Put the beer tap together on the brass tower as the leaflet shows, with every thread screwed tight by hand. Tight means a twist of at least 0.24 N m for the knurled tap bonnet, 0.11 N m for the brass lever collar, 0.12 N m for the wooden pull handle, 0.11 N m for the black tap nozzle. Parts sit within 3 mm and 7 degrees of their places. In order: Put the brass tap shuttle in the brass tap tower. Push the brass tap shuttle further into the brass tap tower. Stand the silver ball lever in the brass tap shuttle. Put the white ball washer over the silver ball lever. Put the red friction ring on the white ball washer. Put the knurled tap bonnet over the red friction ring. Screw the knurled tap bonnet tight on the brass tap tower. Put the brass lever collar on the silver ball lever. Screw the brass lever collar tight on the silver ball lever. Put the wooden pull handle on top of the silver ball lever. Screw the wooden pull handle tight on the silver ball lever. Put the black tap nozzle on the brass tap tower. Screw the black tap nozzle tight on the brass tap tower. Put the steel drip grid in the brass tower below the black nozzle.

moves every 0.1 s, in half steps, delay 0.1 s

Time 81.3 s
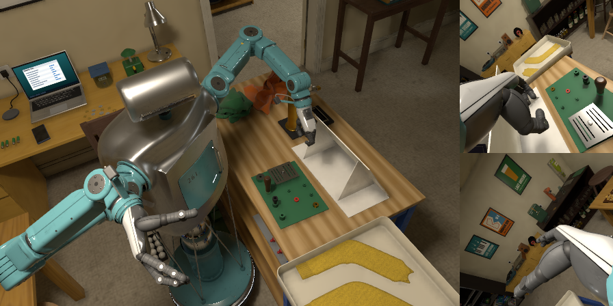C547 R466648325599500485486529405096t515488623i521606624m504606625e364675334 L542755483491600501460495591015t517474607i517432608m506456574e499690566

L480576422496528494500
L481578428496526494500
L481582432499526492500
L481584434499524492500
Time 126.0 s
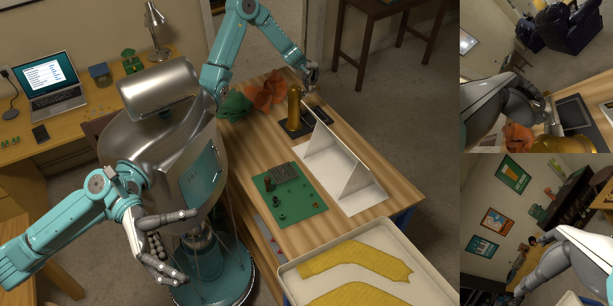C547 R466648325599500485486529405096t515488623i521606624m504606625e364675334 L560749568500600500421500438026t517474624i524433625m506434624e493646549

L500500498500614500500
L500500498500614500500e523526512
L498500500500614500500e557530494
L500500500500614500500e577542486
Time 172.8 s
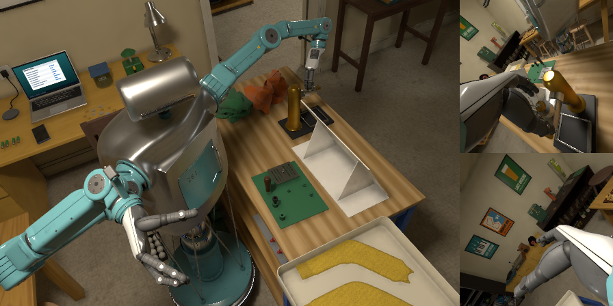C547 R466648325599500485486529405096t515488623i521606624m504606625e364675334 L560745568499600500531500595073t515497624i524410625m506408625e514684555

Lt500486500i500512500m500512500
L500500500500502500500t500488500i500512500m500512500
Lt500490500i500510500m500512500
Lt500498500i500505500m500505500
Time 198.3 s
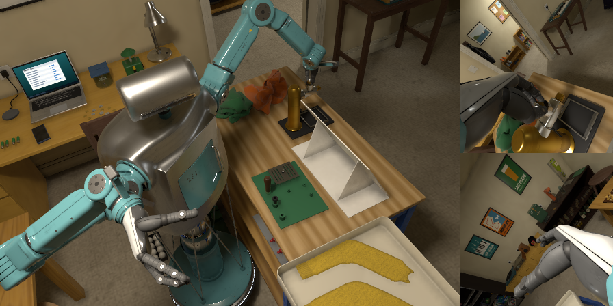C547 R466648325599500485486529405096t515488623i521606624m504606625e364675334 L561745567500600500504500400010t520465624i524441624m506438625e508648539

Lt499501500i500498500m500498500
Lt499502500i500498500m500497500
Lt498507500i500494500m500494500
L498500502t496512500i500489500m500491500
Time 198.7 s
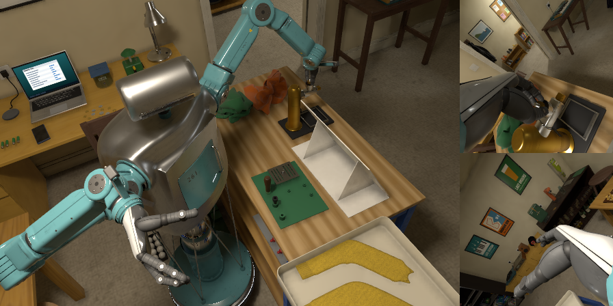C547 R466648325599500485486529405096t515488623i521606624m504606625e364675334 L561745567500600500505500400015t520467624i525438625m506435625e508648539

Lt495511500i500488500m501495500
Lt497506500i499494500
Li499499500
hold
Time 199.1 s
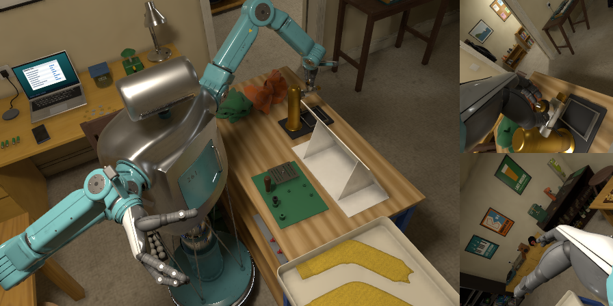C547 R466648325599500485486529405096t515488623i521606624m504606625e364675334 L560745567500600500506500400035t516478624i524427625m506428625e508648539

Li500501500
Li500501501
hold
Lt499497500i500501500m500504500
Lt499496500i500505500m500505500
Li500505500
Lt500497500m500505500
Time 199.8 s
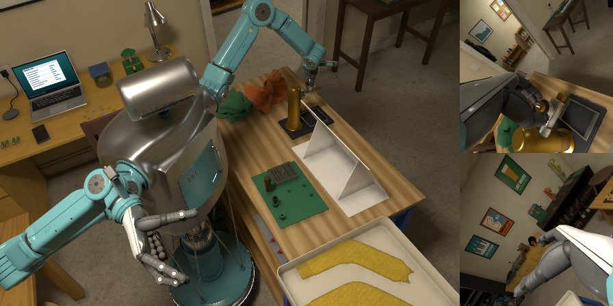C547 R466648325599500485486529405096t515488623i521606624m504606625e364675334 L560745567500600500506500400031t515476624i524430625m507432625e508648539

Lt500497500i500505500m500505500
L502500500500502500500i500505500m500505500
L502500500500504500500t500497500i500505500m500505500
L500500500500510500500t500497500i500505500m499500500
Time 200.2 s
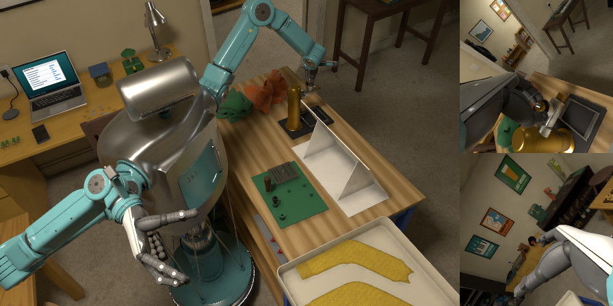C547 R466648325599500485486529405096t515488623i521606624m504606625e364675334 L560745567500600500505500400021t515473624i524436625m507437625e508648539

L500500498500520500500t500497501i500505500m500499500
L500500498500530500500t500497501i500501500e474498524
L498500500500538500500t500496500
L500500500500540500500t500494500
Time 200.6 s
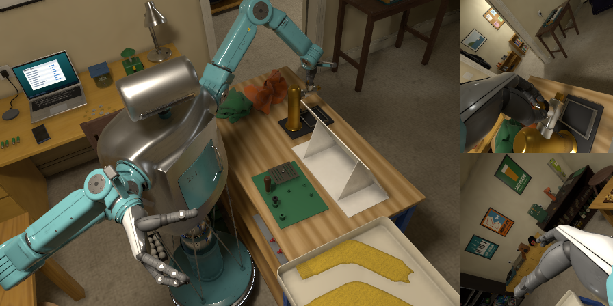C547 R466648325599500485486529405096t515488623i521606624m504606625e364675334 L560745567500600500492500400017t515470625i524439626m506437626e505648542

L500500500500538500500t500497499i500503499m500501499
L500500500500532500500t501487496i499508497m499507497
L498500500500524500500t502477491i498513495m499512495
L500500500500512500500t502472488i497515494m499514494
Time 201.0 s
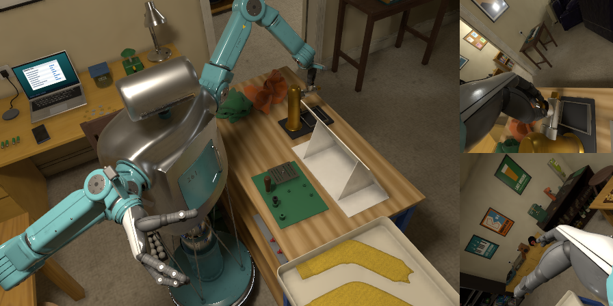C547 R466648324599500485486529405096t515488623i521606624m504606625e364675334 L560745567500600500465500406014t516467625i524440625m506437625e500646544

hold
Li497514495
L498498502t500478491i497512496m500511495
Lt499484494i498509497m500508497
L498498502500498500500t499493498i499504499m500504499
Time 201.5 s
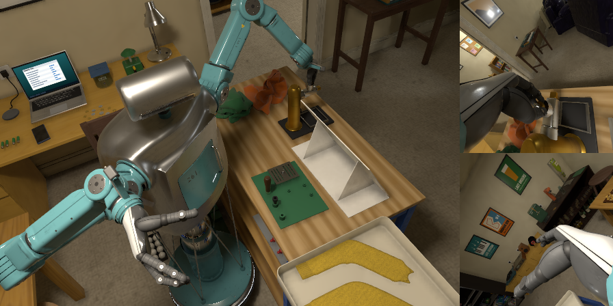C547 R466648325599500485486529405096t515488623i521606624m504606625e364675334 L560746567500600500460500408011t517466624i524441625m506438625e499646544

L498498500500492500500t500499500i500500499m499500500
L500500500500492500500t500501500i500499500m500499500
L500500500i500499500m500498500
Lt500501500i500498500m500498500
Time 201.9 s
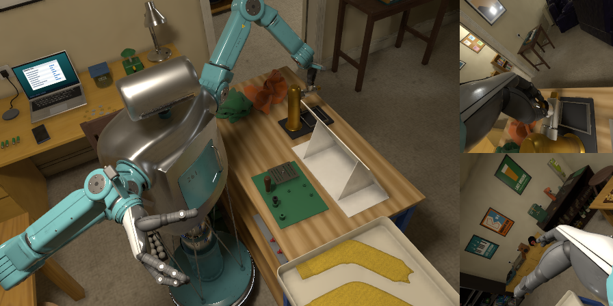C547 R466648325599500485486529405096t515488623i521606624m504606625e364675334 L561745567500600500464500407015t517468625i525439625m506437625e499646544

Lt500503500i500496500m500496500
Lt499510500i500490500m500492500
Lm500494500
Lt499506500i499494500
Lt499502500
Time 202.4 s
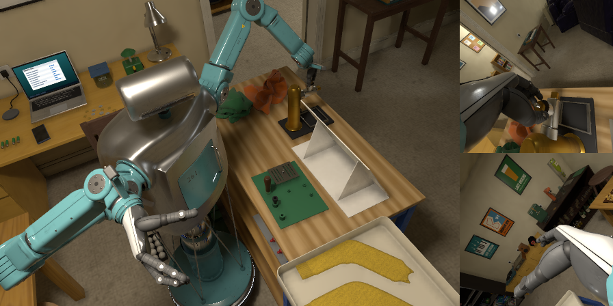C547 R466648325599500485486529405096t515488623i521606624m504606625e364675334 L560745567500600500464500407030t516476625i525431625m506430625e499646544

Lm501500500
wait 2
L498500500t500493500i500505500m500505500
Lt500488500i500510500m500510500
Lt500487500i500512500m500512500
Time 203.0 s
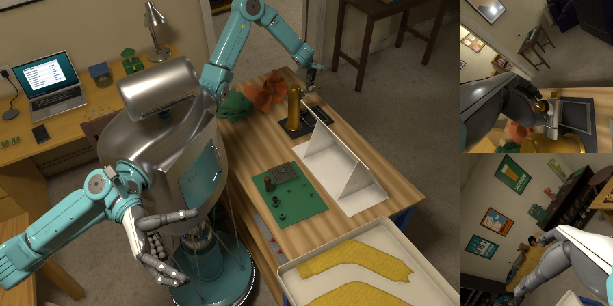C547 R466648325599500485486529405096t515488623i521606624m504606625e364675334 L560745567500600500464500407029t515475625i524431625m507431625e499646544

Lt500497500i500502500m500501500
Lt501491497i499503499m499504498
L500500500t502482493i499507497m499508496
Lt502477491i498511496m499512495
hold
Lt501478491i498511496m500512495
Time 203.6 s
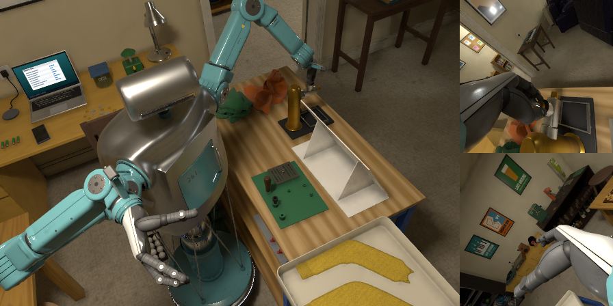C547 R466648325599500485486529405096t515488623i521606624m504606625e364675334 L560745567500600500464500407013t516466624i523439625m506438625e499646544

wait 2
L500498502500508500500
L498498502500518500500
L498498502500528500500
L500500500500534500500
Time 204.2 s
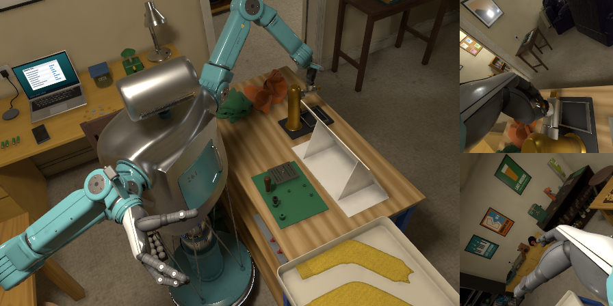C547 R466648325599500485486529405096t515488623i521606624m504606625e364675334 L560745567500600500458500409012t517466624i523439625m507438625e498645545

L500498500500538500500
L500498500500538500500
L500498500500538500500t496478491m499509496
L500498500500538500500
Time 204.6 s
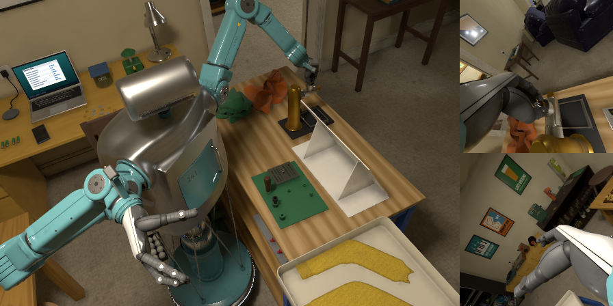C547 R466648325599500485486529405096t515488623i521606624m504606625e364675334 L560745567499600500436500423012t520466624i523438625m507440624e494645547

L500498500498534500500t493478491
L500498500500526500500
L500498500500514500500
Lt492479491
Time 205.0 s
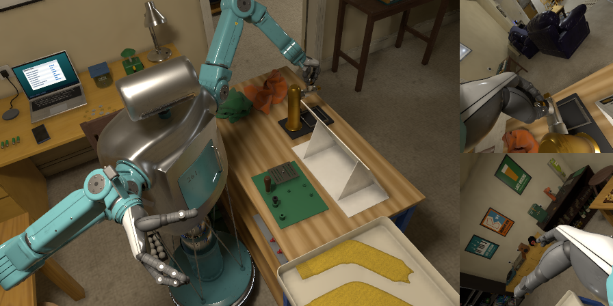C547 R466648325599500485486529405096t515488623i521606624m504606625e364675334 L560745567499600500420500440011t521466624i523438625m505440624e491645549

hold
L502500500
hold
Lt498489496i499506498m500504498
Lt501500500i500500501m500500501
Lt500501500i500499500m500499500
Lt500501500i500498500m500498500
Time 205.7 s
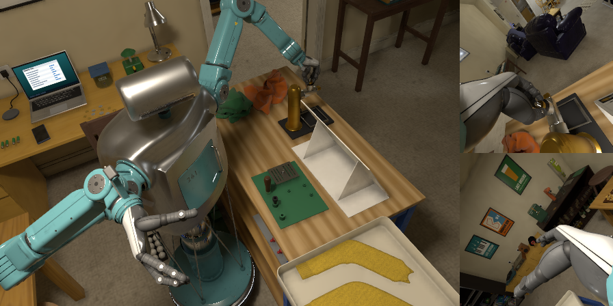C547 R466648325599500485486529405096t515488623i521606624m504606625e364675334 L560745567499600500419500442014t517467624i524437626m505440625e491645549

Lt499501499i500498499m500497499
Lt500502500i500497500m500497500
Lt499509500i500491500m500490500
L500500500t499513501i500490501m501487501
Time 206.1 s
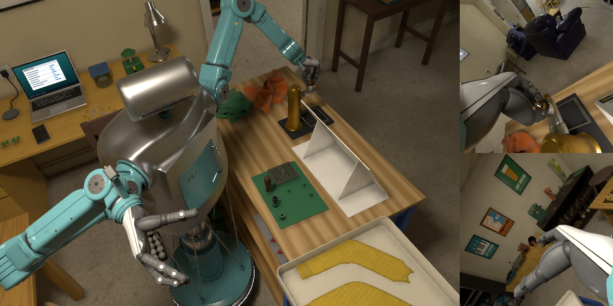C547 R466648325599500485486529405096t515488623i521606624m504606625e364675334 L560745567499600500419500442019t516470624i524434625m505437624e491644549

Lt499510500i500493500m501490500
Lt499505500m501496500
hold
L498500500
hold
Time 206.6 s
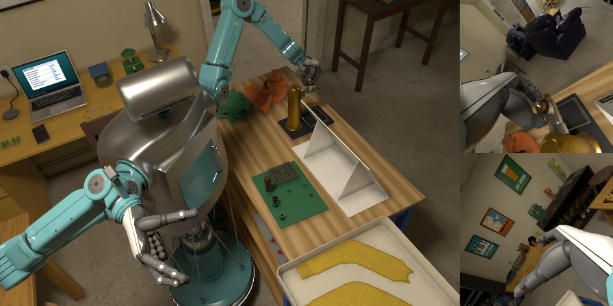C547 R466648325599500485486529405096t515488623i521606624m504606625e364675334 L560745567499600500419500442040t515480624i524426625m506426625e491644549

hold
hold
L500476500500498498500t500502500i500498500m500498500e488488493
L500454498500490496500e473480492
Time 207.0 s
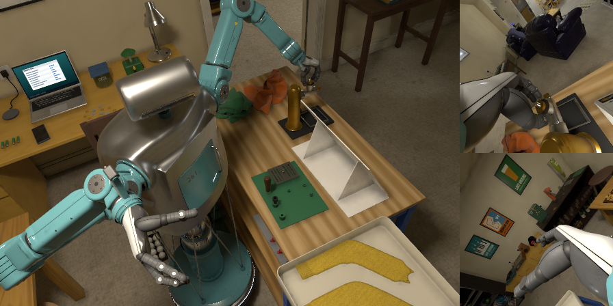C547 R466648325599500485486529405096t515488623i521606624m504606625e364675334 L560745567499600500419500442040t515481624i524426625m506426625e490644549

L497444486499466486500e446498522
L492446473498442474500e434528551
L491448461494426466500e456536547
L491454451489420463500
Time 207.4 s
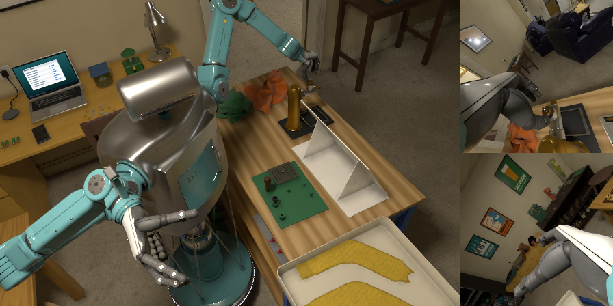C547 R466648325599500485486529405096t515488623i521606624m504606625e364675334 L559733564513599501440509420043t515482624i524424625m506424625e480645553

L491458437480418466500
L485464427470418472500
L476476416461420479500
L468492409455422487500
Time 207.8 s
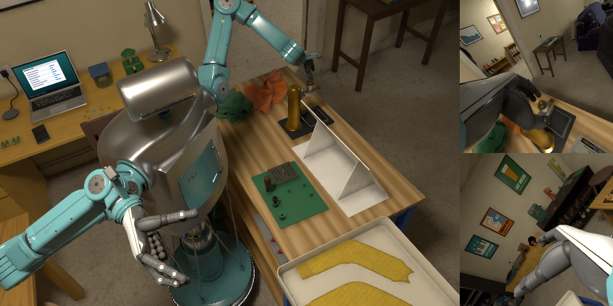C547 R466648324599500485486529405096t515488623i521606624m504606625e364674334 L557724550536593499497500400043t515482624i524424625m506424625e481647555

L463508405450426494500
L459518403448430502500
L455526402447438510500e530522504
L453532404449444516500
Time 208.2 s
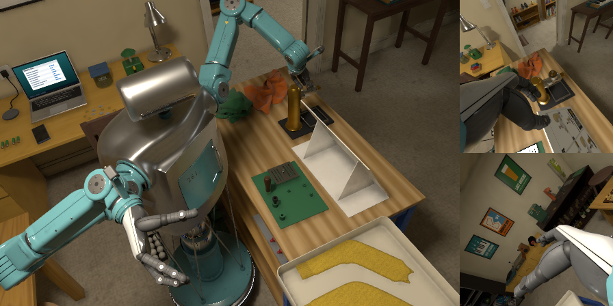C547 R466648325599500485486529405096t515488623i521606624m504606625e364674334 L549726529543590488547467418043t515482624i524424625m506424625e488651556

L453536406452452523500
L452540408458458529500
L454544410464466531500
L452548410469470534500
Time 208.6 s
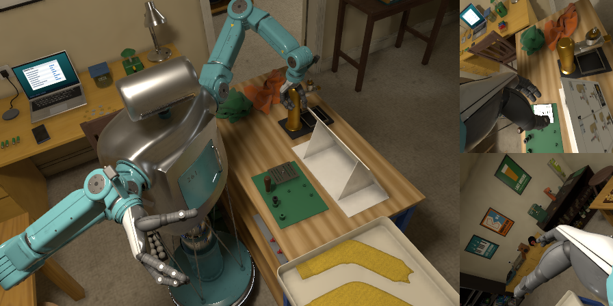C547 R466648325599500485486529405096t515488623i521606624m504606625e364674334 L539733510535590473576456452043t515482624i524424625m506424625e494657557

L450550414475476534500
L450552416482480533500e558536478
L448556418490486531500e565516457
L448560420498490528500e573504439
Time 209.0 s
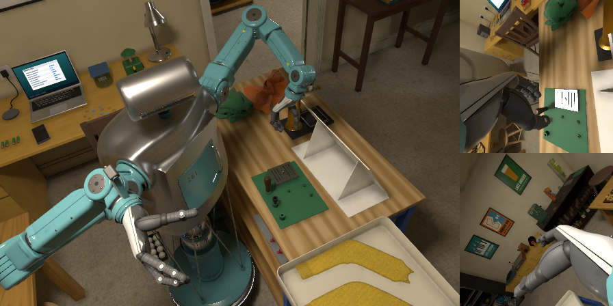C547 R466648325599500485486529405096t515488623i521606624m504606625e364674334 L528743492519592464591470471043t515482624i524424625m506424625e505666555

L447562422506494525500e578494417
L445564426515496521500e582494392
L445568426527502516500e585492352
L447570426535508511500e581512327
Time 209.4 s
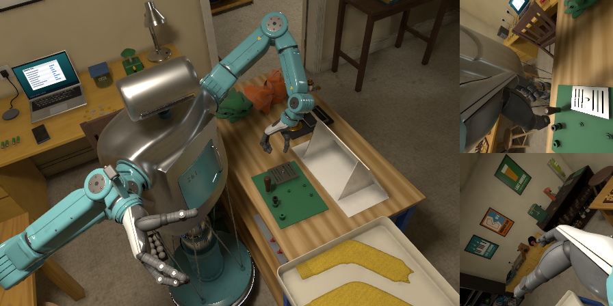C547 R466648325599500485485529405096t515488623i521606624m504606625e364674334 L516756476504596473595488473043t515482624i524424625m506424625e522665537

L454570437538508507500e564538340
L463566453534506502500e543558373
L478556474520504501500e527560430
L491542491e516550479
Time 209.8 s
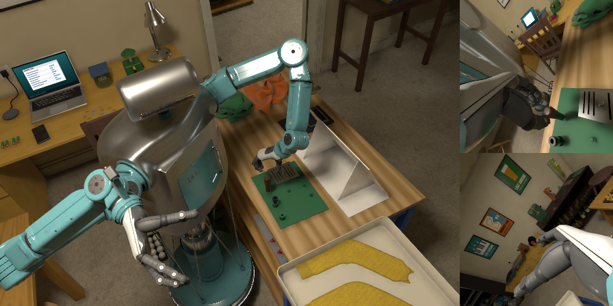C547 R466648324599500485485529405096t515488623i521606624m504606625e364674334 L507770465500600500594500465043t515482624i524424625m506424625e535670505

L500524500e508530505
L500510500e503514508
Le500500500
hold
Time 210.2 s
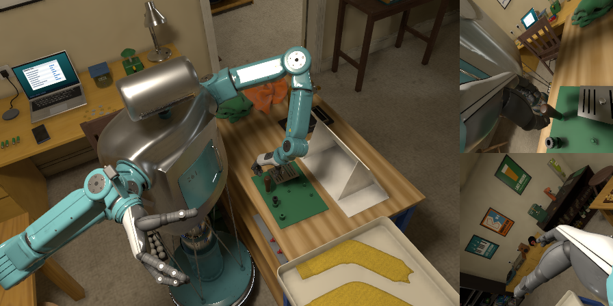C547 R466648325599500485486529405096t515488623i521606624m504606625e364674334 L507774465500600500594500465043t515482624i524424625m506424625e537677502

hold
hold
hold
L502506500500484500500
L502512500500464500500
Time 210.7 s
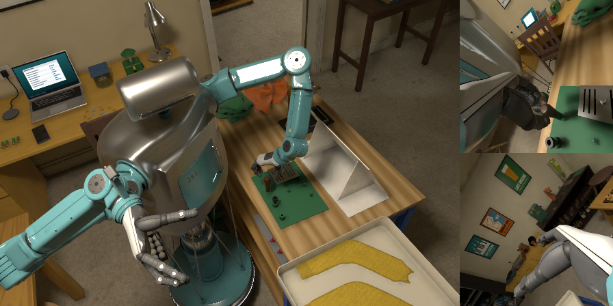C547 R466648325599500485486529405096t515488623i521606624m504606625e364674334 L507775465500600500594500466043t515482624i524424625m506424625e537677502

L500516500500442500500e498514550
L500516500500428498500e495516564
L502518500500426498500e491512564
L500520500500430500500
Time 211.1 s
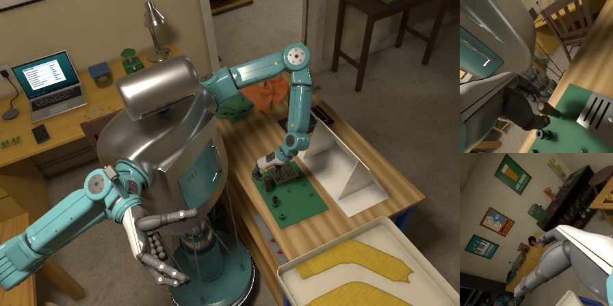C547 R466647325599500485486529405096t515488623i521606624m504606625e364674334 L507778465501600500599499510043t515482624i524424625m506424625e537679511

L500524500500450500500
L502524498498470500500
L500526500
L500524500500496500500
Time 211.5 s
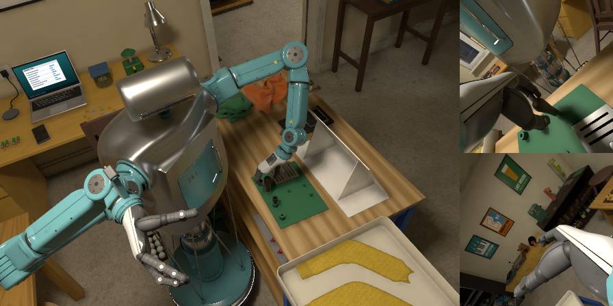C547 R466648325599500485486529405096t515488623i521606624m504606625e364675334 L507783465500600500591500541043t515482624i524424625m506424625e536682519

L500514500
L500506500
hold
hold
hold
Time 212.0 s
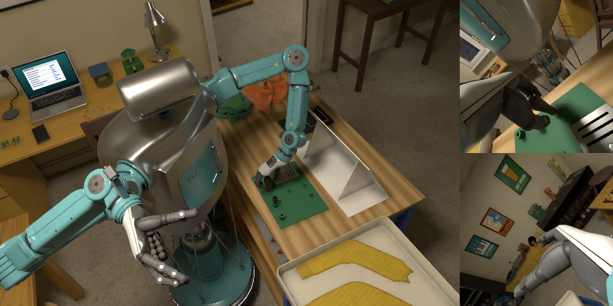C547 R466648325599500485486529405096t515488623i521606624m504606625e364674334 L507786465500600500591500542043t515482624i524424625m506424625e536684518

Lt500495500i500505500m500505500
L498498500t500489500i500511500m500510500
Lt500488500i500511500m500511500
Lt500490500i500510500m500510500
Lt501495499i500503499m500502499
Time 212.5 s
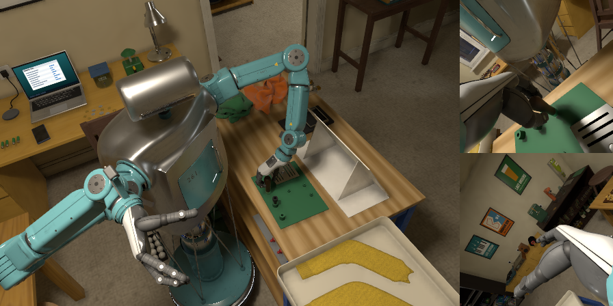C547 R466648325599500485486529405096t515488623i521606624m504606625e364674334 L507785465500600500591500542026t515474624i524433625m506432625e536684518

Lt502486496i499507498m500505498
Lt503475491i498511496m500509496
Lt502475491i498512496m499511496
Lt502476491i498514495m499513495
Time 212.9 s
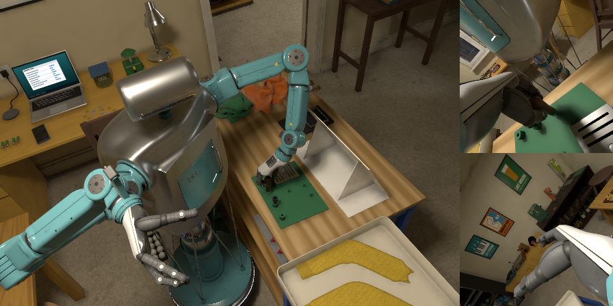C547 R466648325599500485486529405096t515488623i521606624m504606625e364675334 L507786465500600500591500542019t515470623i524435625m506435624e536684518

Li498515495
hold
Li498514496
hold
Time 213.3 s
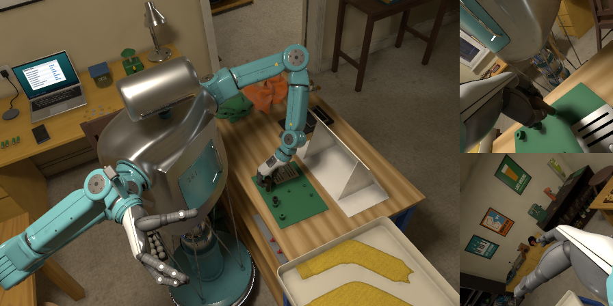C547 R466648325599500485486529405096t515488623i521606624m504606625e364675334 L507786465500600500591500542018t515469624i524436625m506436624e536684518

L500498500
L500492500t502478492i497512496m500511496
L500482500t502479492m500510496
L500472500t502479493
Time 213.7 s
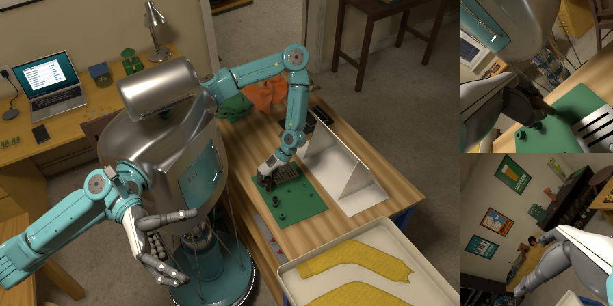C547 R466648325599500485486529405096t515488623i521606624m504606625e364675334 L507785465500600500591500542018t515469624i524436625m506436624e536683518

L500466498t502480493
L500468500
L500476500
L500486500
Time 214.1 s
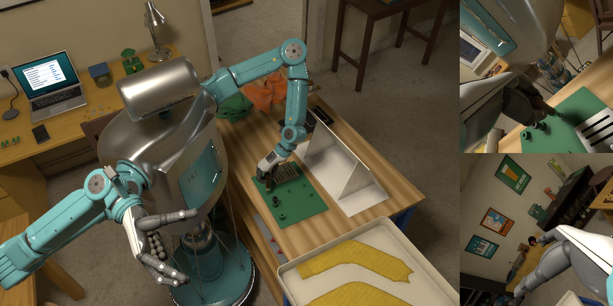C547 R466648325599500485486529405096t515488623i521606624m504606625e364675334 L507778465500600500591500542019t515469624i523436625m506436624e535679520

hold
hold
hold
L500478500
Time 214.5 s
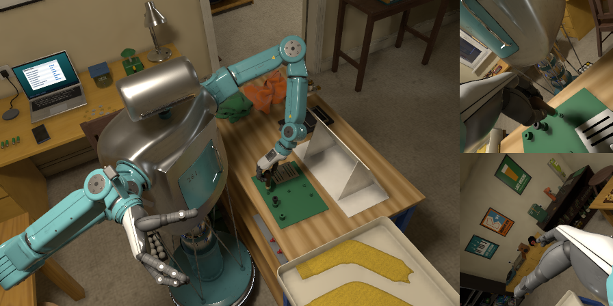C547 R466648325599500485486529405096t515488623i521606624m504606625e364675334 L507777465500600500591500542019t515469624i523436625m506436624e534678521

L504452504498500500500
L517432517496500500500
L532422534494500500500
L543420549498502494500
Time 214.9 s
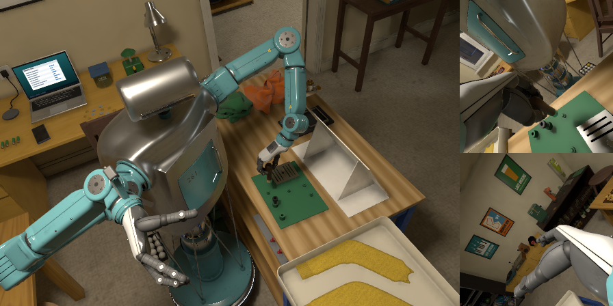C547 R466648324599500485486529405096t515488623i521606624m504606625e364675334 L510766467501600498591500542019t515469624i523436625m506436624e531673527

L550424556503506486500
L554426558510510479500
L554424560514512473500e451474545
L554424560520514469500e456468531
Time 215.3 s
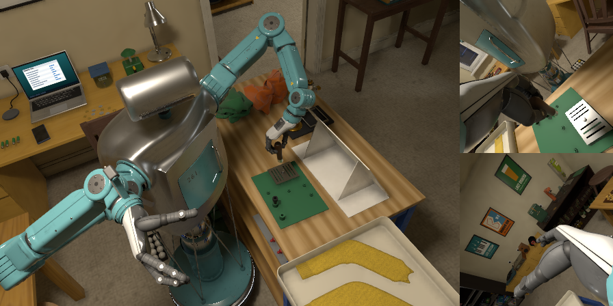C547 R466648325599500485486529405096t515488623i521606624m504606625e364675334 L520749479512599500592489537019t515469624i523436625m506436624e519668543

L554426560525516466500
L554428562529518464500
L551432566533520464500
L551434572535520466500
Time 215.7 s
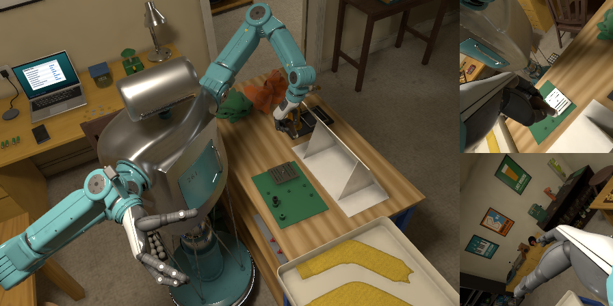C547 R466648325599500485486529405096t515488623i521606624m504606625e364675334 L532734492536592513590462522019t515469624i523436625m506436624e510661548

L549436576536520469500
L548442580536520473500t501480493
L546446584536518477500
L544450589533518482500
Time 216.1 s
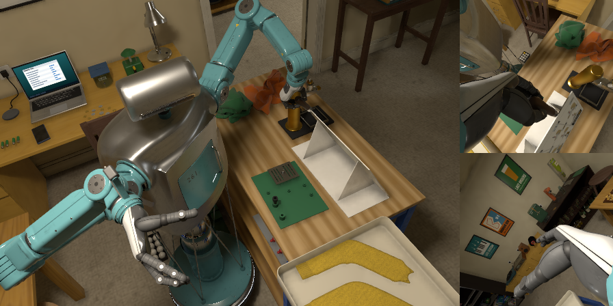C547 R466648325599500485486529405096t515488623i521606624m504606625e364675334 L543721509557578527581441497019t515469624i523436625m506436624e502654550

L541454595531516490500
L539460599524514498500
L539464603520514505500
L537468605513514515500
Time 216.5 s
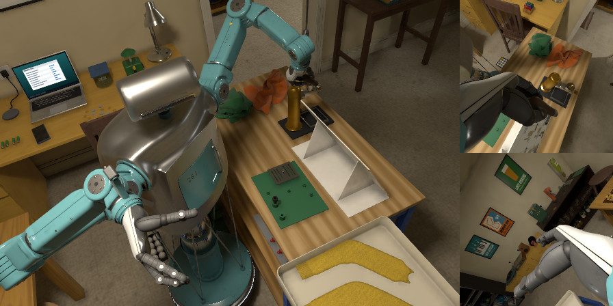C547 R466648325599500485486529405096t515488623i521606624m504606625e364675334 L552711529564569533576440477019t515469624i523436625m506436624e495653554

L534474609504512524500e480490503
L534484613495510538500e497478486
L532492611487508547500e524484476
L525510596478506555500e555494466
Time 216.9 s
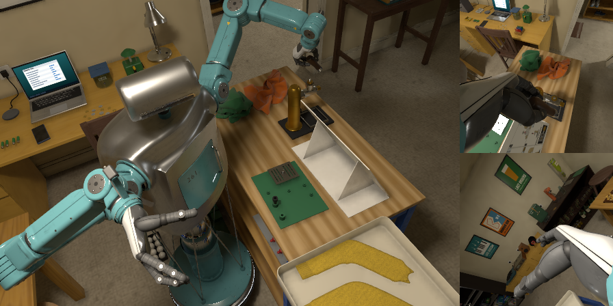C547 R466648325599500485486529405096t515488623i521606624m504606625e364675334 L558707552550582527586458470019t515469624i523436625m506436624e491653556

L520526582472502558500e582506452
L516538561472502556500e598526445
L513548539474502550500e602552447
L509550521481500537500e577556461
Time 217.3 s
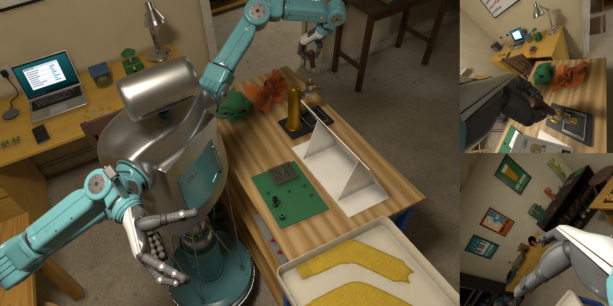C547 R466648325599500485486529405096t515488623i521606624m504606625e364675334 L560714566512599507596490474019t515469624i523436625m506436624e507655547

L503544508491500517500e542532477
L500530502e513508489
hold
hold
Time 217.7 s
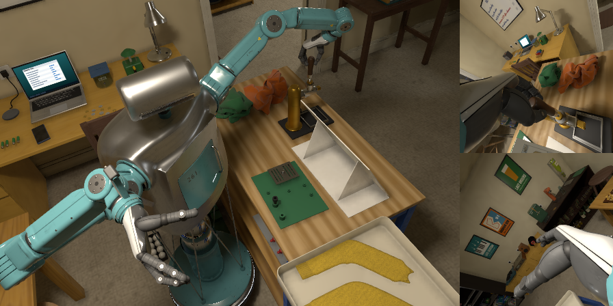C547 R466648325599500485486529405096t515488623i521606624m504606625e364674334 L560722568500600500597500474019t515469624i523436625m506436624e518663541

hold
hold
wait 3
L500502500
L500504500502500498500
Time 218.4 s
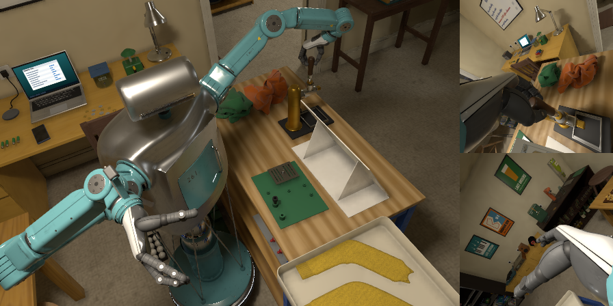C547 R466648325599500485486529405096t515488623i521606624m504606625e364674334 L561722568500600500596500474019t515469624i523436625m506436624e518662541

L500506500
L500508500
L500510500
L500510500
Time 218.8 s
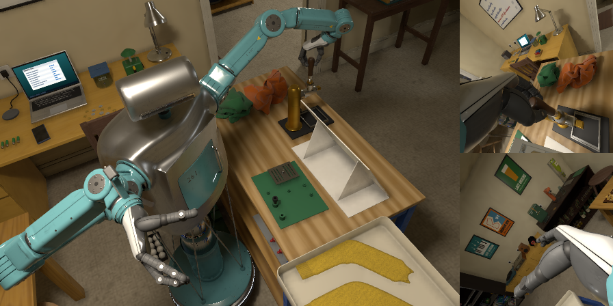C547 R466648325599500485486529405096t515488623i521606624m504606625e364674334 L561723568501600501596499474019t515469624i523436625m506436624e517662541

L500510500
L500510500
L500510500
hold
